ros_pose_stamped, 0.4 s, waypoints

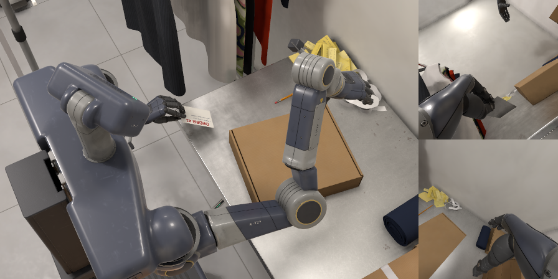R 585 -93 1313, 0 0 -100, 100 0 0, 96, tips 15 -12 123, 21 106 124, 4 106 125, -13 107 122, -28 104 102. L 358 344 853, 84 -23 -49, -47 13 -87, 0, tips 15 -38 124, 21 -48 125, 4 -48 125, -13 -47 122, -28 -49 109. Camera -24 -632 2413, 23 46 -86, 88 -47 -2
right_pose: {position: {x: 0.5847, y: -0.0930, z: 1.3133}, orientation: {x: -0.707, y: -0.707, z: 0.001, w: 0.000}}
right_gripper: {position: 0.0960}
right_thumb: {thumb_x: 0.0149, thumb_y: -0.0119, thumb_z: 0.1231}
right_index: {index_x: 0.0211, index_y: 0.1056, index_z: 0.1242}
right_middle: {middle_x: 0.0039, middle_y: 0.1062, middle_z: 0.1253}
right_ring: {ring_x: -0.0126, ring_y: 0.1067, ring_z: 0.1216}
right_little: {little_x: -0.0282, little_y: 0.1043, little_z: 0.1022}
left_pose: {position: {x: 0.3577, y: 0.3437, z: 0.8535}, orientation: {x: -0.522, y: 0.686, z: -0.403, w: 0.307}}
left_gripper: {position: 0.0000}
left_thumb: {thumb_x: 0.0151, thumb_y: -0.0376, thumb_z: 0.1242}
left_index: {index_x: 0.0210, index_y: -0.0477, index_z: 0.1247}
left_middle: {middle_x: 0.0038, middle_y: -0.0485, middle_z: 0.1249}
left_ring: {ring_x: -0.0131, ring_y: -0.0475, ring_z: 0.1223}
left_little: {little_x: -0.0275, little_y: -0.0491, little_z: 0.1092}

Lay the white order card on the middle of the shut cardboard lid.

right_pose: {position: {x: 0.5848, y: -0.0932, z: 1.3134}, orientation: {x: -0.707, y: -0.707, z: 0.001, w: 0.000}}
left_pose: {position: {x: 0.3933, y: 0.3000, z: 0.9131}, orientation: {x: -0.494, y: 0.708, z: -0.414, w: 0.289}}
left_thumb: {thumb_x: 0.0161, thumb_y: -0.0514, thumb_z: 0.1196}
left_index: {index_x: 0.0200, index_y: -0.0417, index_z: 0.1227}
left_middle: {middle_x: 0.0047, middle_y: -0.0469, middle_z: 0.1239}
left_ring: {ring_x: -0.0127, ring_y: -0.0454, ring_z: 0.1214}
left_little: {little_x: -0.0279, little_y: -0.0488, little_z: 0.1091}
